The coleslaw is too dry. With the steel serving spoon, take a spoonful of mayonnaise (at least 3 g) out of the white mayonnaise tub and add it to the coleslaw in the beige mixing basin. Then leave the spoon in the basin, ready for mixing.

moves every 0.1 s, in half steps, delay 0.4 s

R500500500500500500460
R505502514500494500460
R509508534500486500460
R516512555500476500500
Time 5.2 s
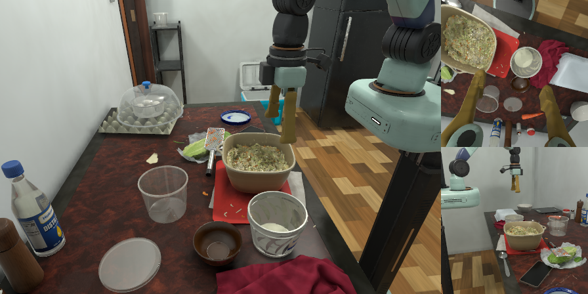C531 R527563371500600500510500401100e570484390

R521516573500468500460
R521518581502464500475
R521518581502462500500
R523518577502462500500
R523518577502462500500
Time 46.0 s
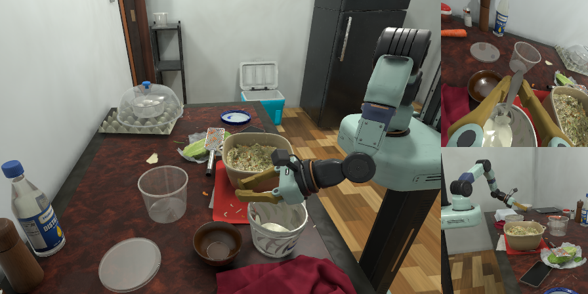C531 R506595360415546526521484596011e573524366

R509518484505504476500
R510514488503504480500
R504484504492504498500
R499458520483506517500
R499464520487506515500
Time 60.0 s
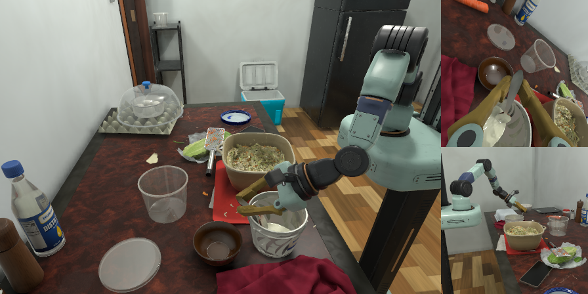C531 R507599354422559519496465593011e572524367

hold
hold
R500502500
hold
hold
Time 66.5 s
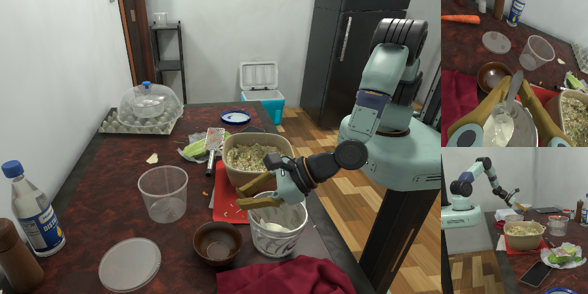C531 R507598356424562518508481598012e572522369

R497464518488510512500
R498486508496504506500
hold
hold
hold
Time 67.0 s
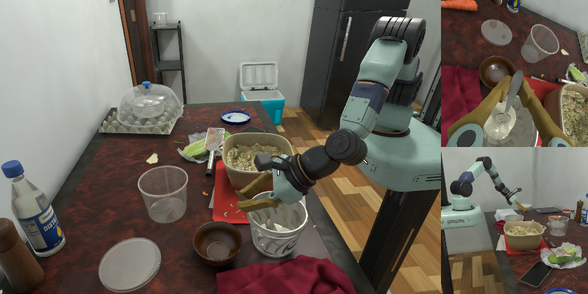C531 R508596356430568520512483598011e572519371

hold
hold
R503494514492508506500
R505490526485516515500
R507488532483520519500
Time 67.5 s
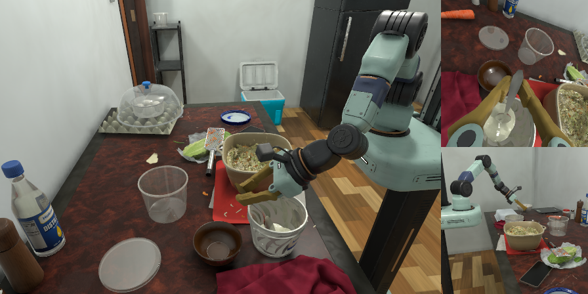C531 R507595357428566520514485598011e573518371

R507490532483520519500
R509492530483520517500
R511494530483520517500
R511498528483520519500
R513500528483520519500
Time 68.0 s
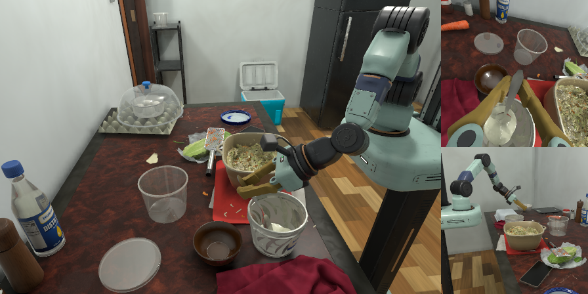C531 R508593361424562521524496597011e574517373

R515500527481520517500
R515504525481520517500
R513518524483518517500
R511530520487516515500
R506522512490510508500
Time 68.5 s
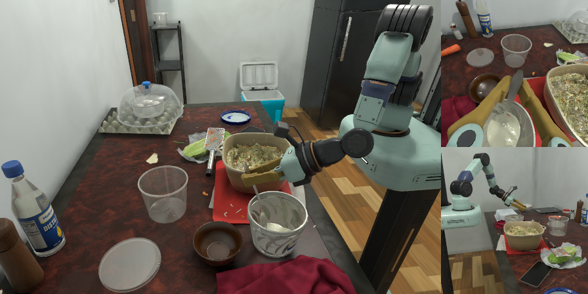C531 R511592369419552526540517590011e575516372

hold
R502500502500502500500
hold
hold
hold
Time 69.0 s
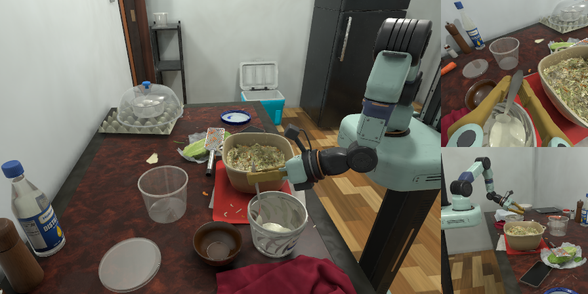C531 R514596374416545531548535580012e573521368

R500502500
R500504500
hold
hold
hold
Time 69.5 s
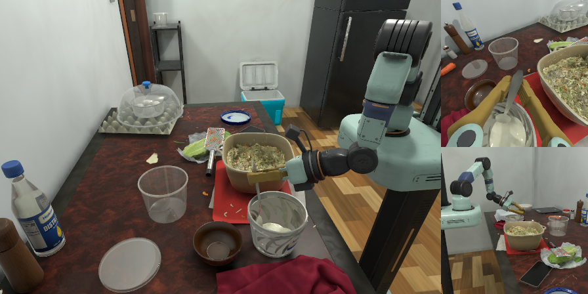C531 R515596374416545532549535580012e573521368

hold
hold
R492508494490492494500
R485516487479482487500
R489520486477480481500
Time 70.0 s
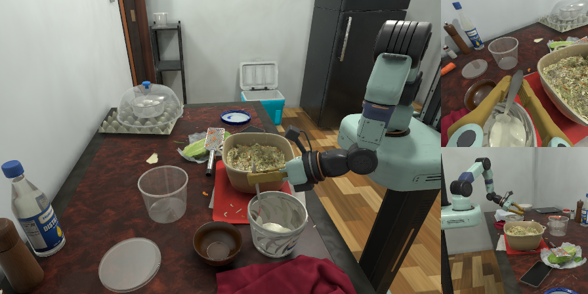C531 R515597374416545532549535580012e573522368

R495520486481480481500
R505514482491478482500
R513506477499478484500
R519502483505478486500
R520498491508480488500
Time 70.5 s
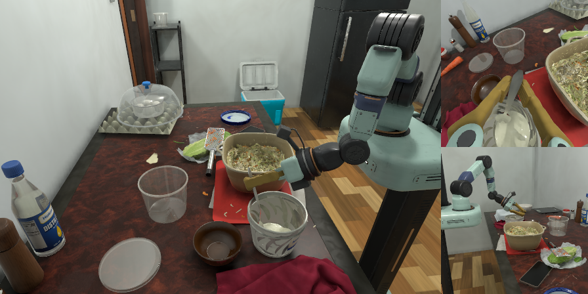C531 R513599372418554518544540580012e571519373

R510480506506494498500
R501464516506510508500
R497468520507520516500
R497482520509524522500
R499490520509526524500
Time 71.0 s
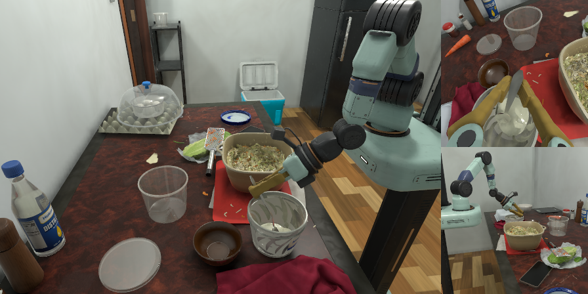C531 R516601368425566502534535587012e572514378

R499496518509526522500
R499506514507520518500
R498516508502512512500
R490520498492500500500
R486520491484488489500
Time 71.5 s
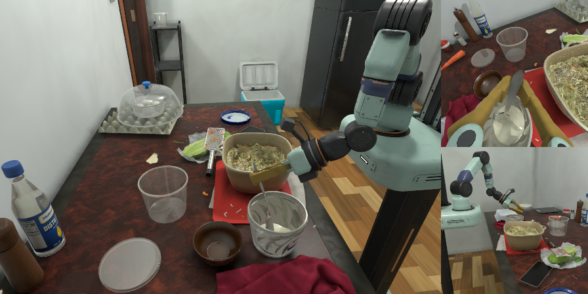C531 R516595373418552521544535583012e575516372

R487518486481480481500
R491518486483478479500
R497516486487478478500
R503514486491478480500
R513504485503478484500
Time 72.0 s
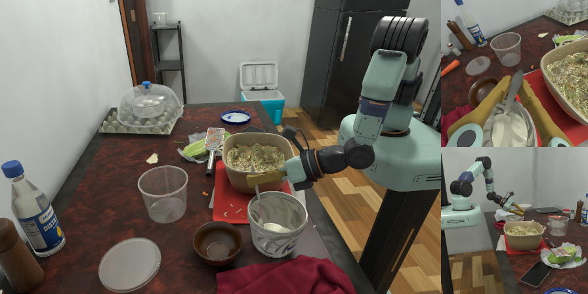C531 R514599373417550523546539580012e572520371

R520492487512482492500
R516474497510494502500
R509462514506508510500
R505470524505520516500
R507486526505526520500
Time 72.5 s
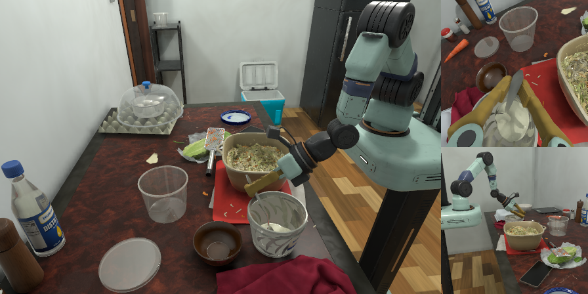C531 R514602369425567502535537586012e571514379

R509494524505528522500
R509498522505526522500
R507508518503520518500
R502518510502512510500
R492516498498500498500
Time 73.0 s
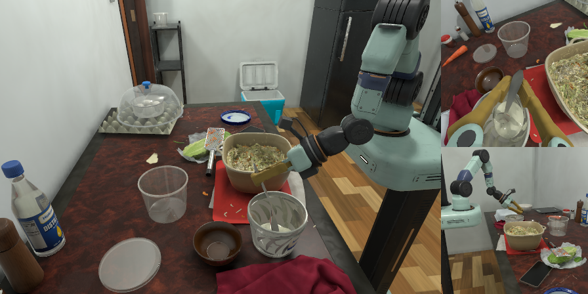C531 R517596373420559513540536584012e575513376

R482512489494488490500
R479512485489480484500
R481512483489478482500
R485514483489478480500
R493514480491478480500
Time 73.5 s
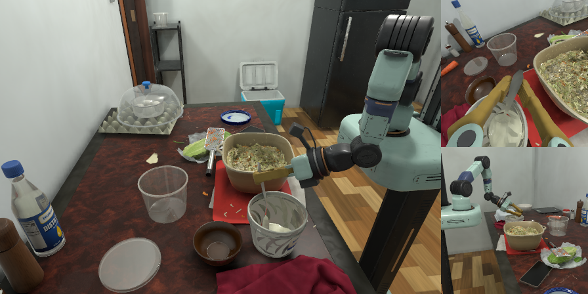C531 R518598376417549526547540579012e574520369

R509506478501478484500
R517496477510480488500
R507484484518486493500
R494474492522492495500
R486468495522494497500
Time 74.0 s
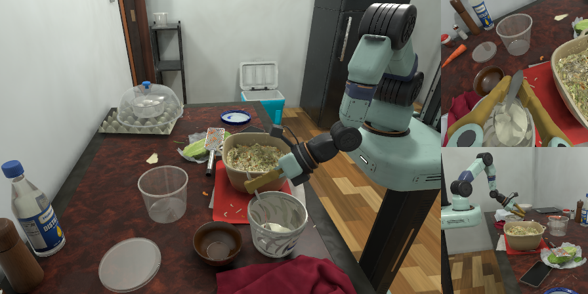C531 R513602371423563506539540583012e570516378

R484470495520496499500
R490482496514498499500
hold
hold
hold
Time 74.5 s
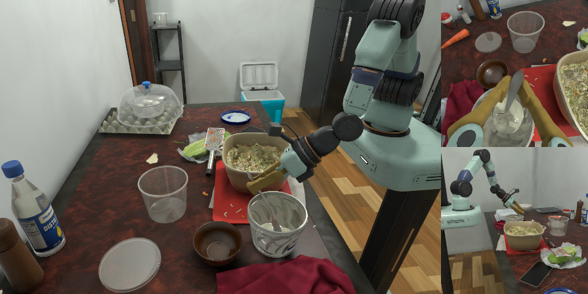C531 R514597368427568507531523592012e574511379

R496496494512498500500
R490494488524496499500
R487496486530494497500
R487498484530494497500
R489500484530494497500
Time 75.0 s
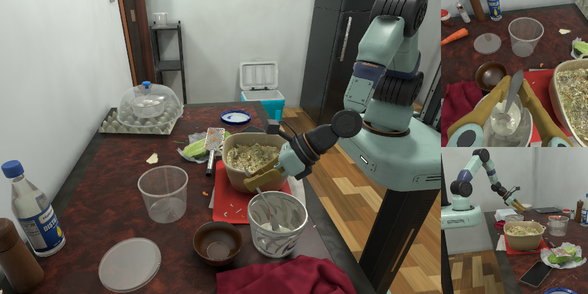C531 R512595367427568511530517594012e574511379

R489500486530492497500
R489502486530492499500
R491508486528494499500
R492520488526496497500
R494532492520496495500
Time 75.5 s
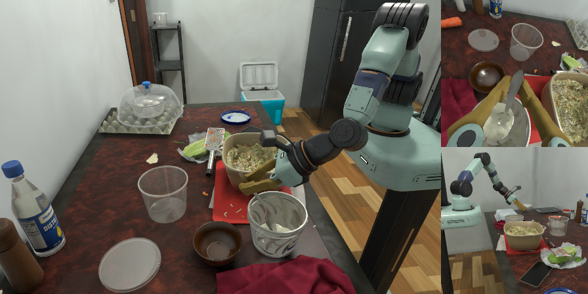C531 R509594363428565525526492596012e573516373

R498528500510500492500
R502518506499506484500
R506514508495512480500
R510512508493512484500
R516506505490512490500
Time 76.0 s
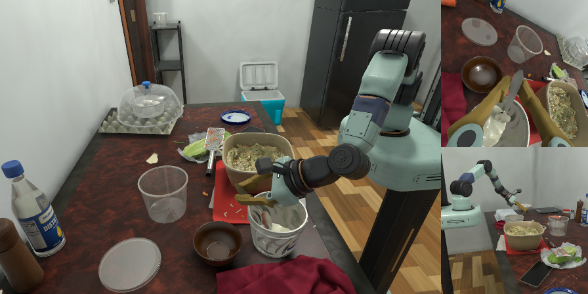C531 R507598360429560537521468592012e571526366

R522500501488512496500
R522500495488512498500
R516500489490512496500
R502484490498504500500
R490470492504494504500
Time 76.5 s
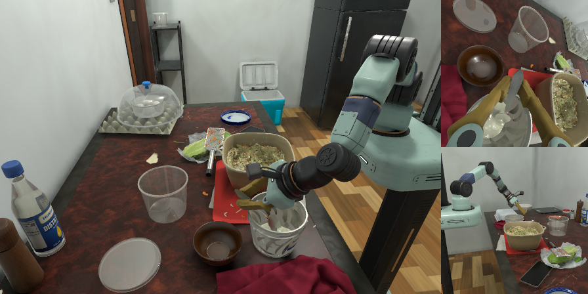C531 R509602362440570540524469592012e569527367

R484474491510488506500
R484490491512486508500
R486498491514484509500
R488502490512484510500
R490510494510488508500
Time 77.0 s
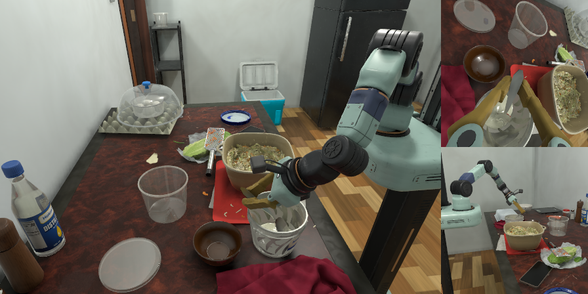C531 R511598359441571539528473592012e571525367

R494520498506492504500
R498518504500500498500
R502510508494508492500
R502506510492512490500
R502506510492512488500
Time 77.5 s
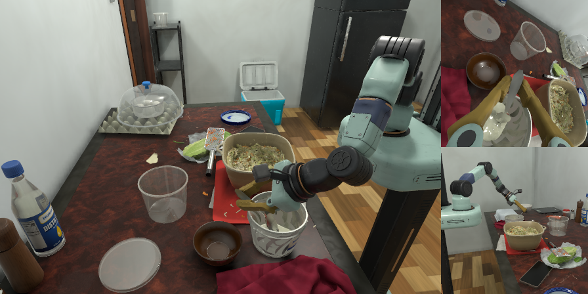C531 R508598357432563539519464591012e571528365

R504508510490512490500
R506506508488512492500
R510500506488512496500
R514496503488512502500
R510486506488512508500
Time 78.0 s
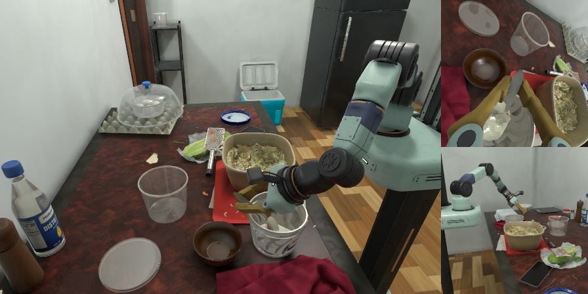C531 R508602359440569540523467592012e569529366

R504474512486510513500
R501470516485508515500
R501472518485508515500
R503478520483510519500
R507486522479512523500
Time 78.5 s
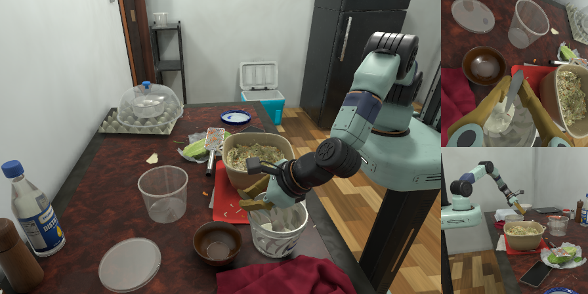C531 R510601361443573538533477592012e570526368

R509494524475512523500
R511498524475512523500
R513502524475514523500
R513504522475514523500
R513508522475514523500
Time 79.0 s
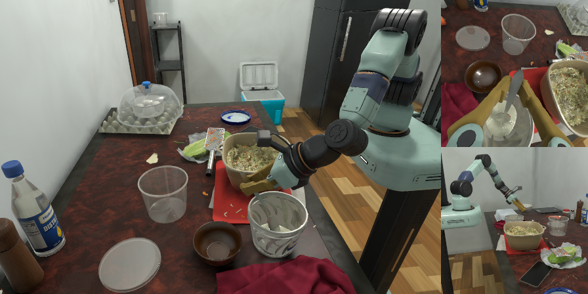C531 R511594366433567531543502590012e574516374

R513512520475512523500
R513522518477512523500
R511532514479510519500
R500528502482500505500
R494516492490486488500
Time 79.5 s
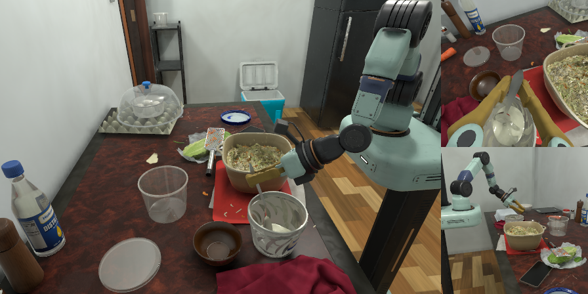C531 R514595371423559525549530582012e575515374

R493504486499480484500
R495500480505478486500
R499498478508478488500
R501500480508478488500
R503502486507478486500
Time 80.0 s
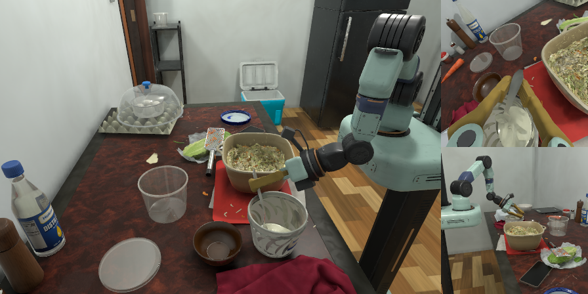C531 R516601373419556516547547575012e571519372

R502496492508482488500
R494474504512494494500
R487456517518508499500
R487464519520516503500
R490482512520518505500
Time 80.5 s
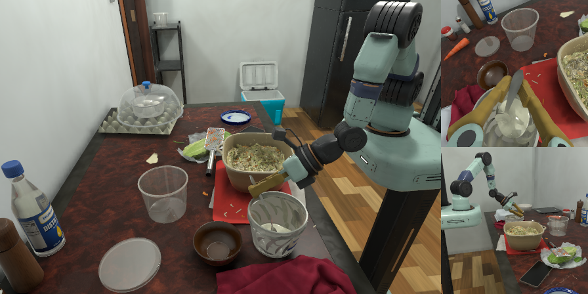C531 R515602368424565504536536586012e572515377

R490492510520518503500
R490496508518516503500
R494498506510510502500
hold
hold
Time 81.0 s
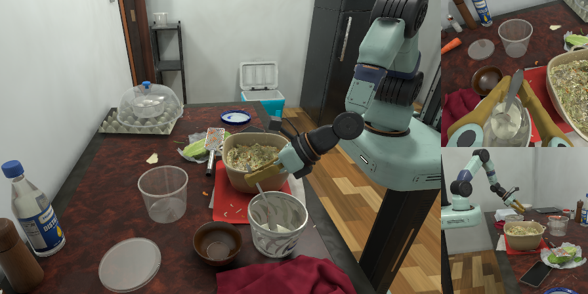C531 R513594371426565518542523588012e574512378

hold
R500512500502498502500
R500526502502498504500
R504526504494500498500
R510518506486504491500
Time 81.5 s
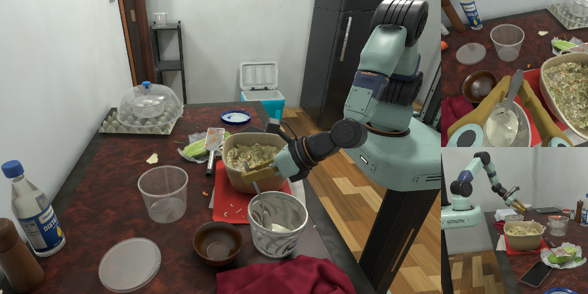C531 R512594372427562529548516586012e574514375

R514516507481504487500
R516516507482506489500
R522512501486504493500
R530508495490502496500
R534506493492502498500
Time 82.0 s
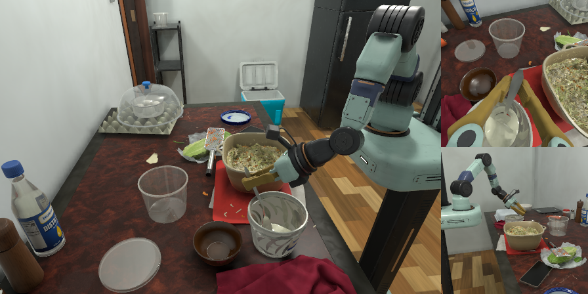C531 R513599373429566526550519585012e572515376

R532504495492502500500
R520504497
R508502500
hold
hold
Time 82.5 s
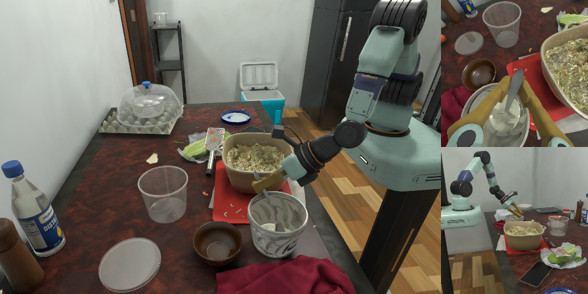C531 R519602372433571521553526581012e574514376

hold
R500500500
R498500502498500498500
R494502506492500492500
R488504510488498488500
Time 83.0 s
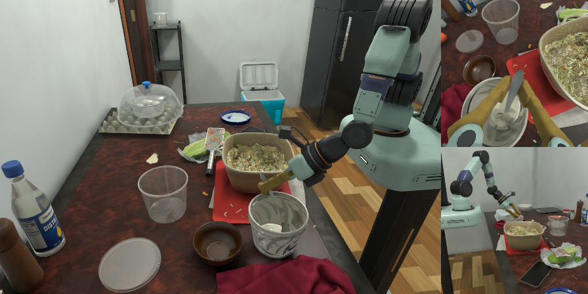C531 R522602372433571520553528580012e575513376

R486504513485498487500
R486506513485500485500
R486504511485500483500
R488502508487502482500
R490500508489502482500
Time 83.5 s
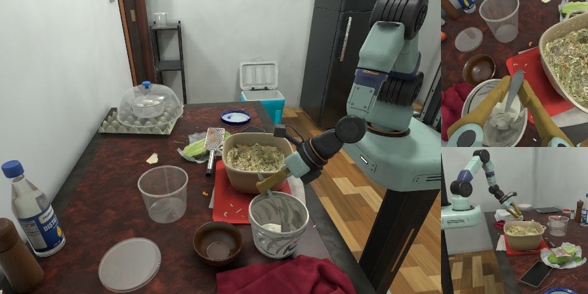C531 R520603374437577514554530579012e573511380

R490500506489500484500
hold
R498498500498500498500
hold
R500500500
